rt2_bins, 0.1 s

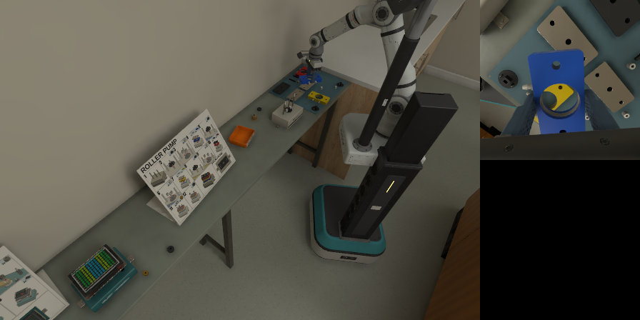R 390 385 1016, 1 -1 -100, 94 34 0, 59. Base. Camera -1085 603 1947, 65 8 -75, 13 -99 0

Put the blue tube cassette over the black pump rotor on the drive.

0 114 135 132 129 129 143 148 128 128 128
